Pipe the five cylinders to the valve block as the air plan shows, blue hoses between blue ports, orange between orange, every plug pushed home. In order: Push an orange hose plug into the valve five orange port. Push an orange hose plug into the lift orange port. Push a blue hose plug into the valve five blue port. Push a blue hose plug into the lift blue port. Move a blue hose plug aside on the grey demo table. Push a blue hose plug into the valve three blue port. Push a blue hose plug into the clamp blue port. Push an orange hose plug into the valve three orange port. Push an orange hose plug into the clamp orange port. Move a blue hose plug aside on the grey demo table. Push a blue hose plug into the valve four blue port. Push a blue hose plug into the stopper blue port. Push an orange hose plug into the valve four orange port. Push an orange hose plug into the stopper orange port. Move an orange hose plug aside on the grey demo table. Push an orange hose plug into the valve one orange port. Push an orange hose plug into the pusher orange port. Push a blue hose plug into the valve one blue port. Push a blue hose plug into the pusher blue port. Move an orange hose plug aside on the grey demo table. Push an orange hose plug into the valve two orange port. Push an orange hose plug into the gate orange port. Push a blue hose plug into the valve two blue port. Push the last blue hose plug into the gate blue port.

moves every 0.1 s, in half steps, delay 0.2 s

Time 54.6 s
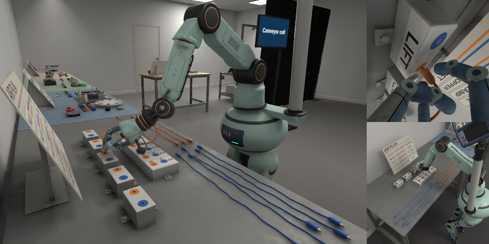C517 R436580427417554487450417474031t500528602i521508641m480502639e521471465

Ri495499503m506502503
Rm503502502
hold
Ri499500500m501501501
Ri499500500
hold
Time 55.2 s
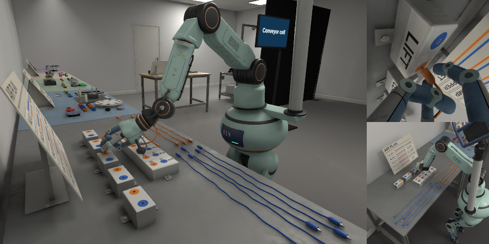C517 R436580427417554487450417474027t500528602i516508646m484508646e521471465

R502498499499500498500
R507488502496502495500
R514480503492506495500
R511484502
hold
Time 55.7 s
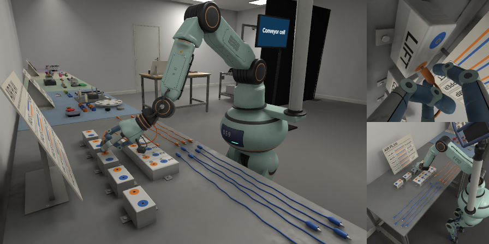C517 R437579427418555487449418475026t500528603i515508646m485509647e521470465

hold
hold
hold
Ri490495499m508495500
Ri480489487m520488487
Ri480489487m520488487
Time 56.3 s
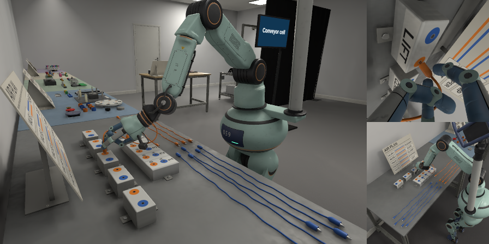C517 R439577427418556487447418478026t500528603i515508646m485509647e523468466

Ri480489486m508496497
Ri480493485m519493487
Ri480494485m522492485
R501504502i481494486m523492484
Rt500500499m522494485
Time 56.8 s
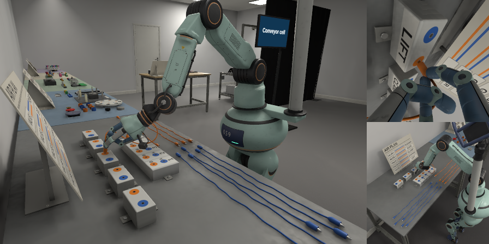C517 R438577427418556487448418478015t500528603i507501643m489501645e523467466

hold
hold
hold
R495504498
R492506495
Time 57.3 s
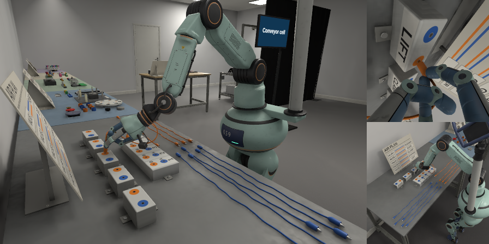C517 R438577427418555487448418478015t500528602i507501642m490500643e523467466

R494506496
hold
R500514500
R503522501
R504528501
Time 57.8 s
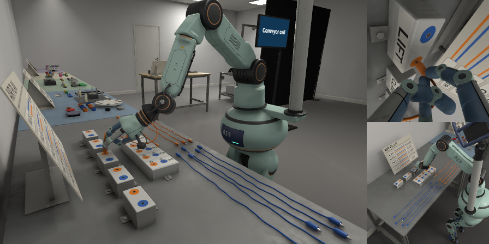C517 R437577426418556487448418478014t500528602i507500642m490499643e523468466

R504532501
R503532501
hold
R498514501t500500501
R496504499
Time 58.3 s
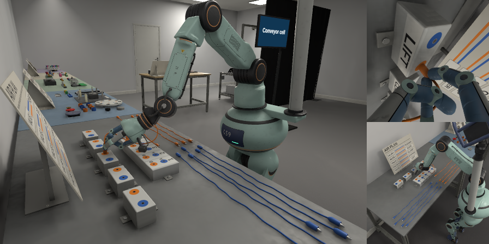C517 R438579427417555487449417478016t500528602i507505643m489504644e522470465

R496502499
Rm521492486
hold
hold
Rt500500499i498500498m503500497
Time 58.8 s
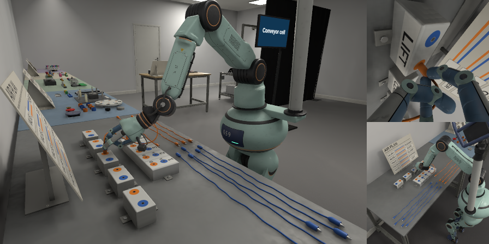C517 R438578426418555487448417478015t500528603i507503642m490501643e522469465

Ri510506499m490506499
hold
Ri510505498m490505498
Rt500500501i506504503m495503502
Ri501501505m501502504
Ri496499503m506500503
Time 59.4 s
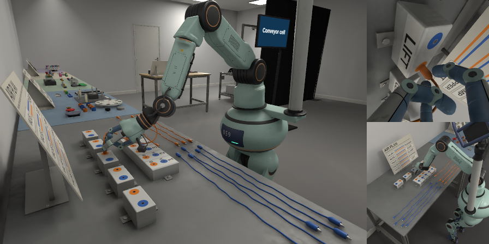C517 R438579426418556487447418478028t500528602i516508641m482507641e522470465

Ri496499503m505500503
hold
hold
hold
R529480504
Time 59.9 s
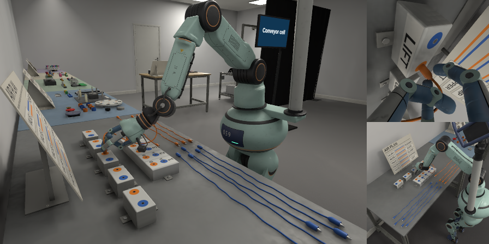C517 R438579427418556487447418478027t500528603i515509646m484509646e522470465

R555456510
R555428512
R539410507
R520406503
R507416502
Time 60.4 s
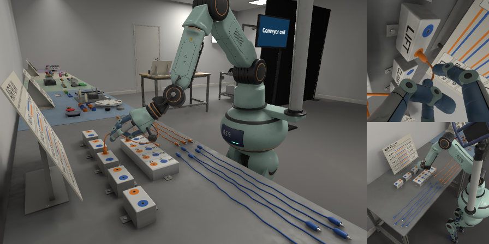C517 R447568428418556487448418478026t500528603i515509647m485508646e528460468

R502450499
hold
hold
hold
R510468505502498499500
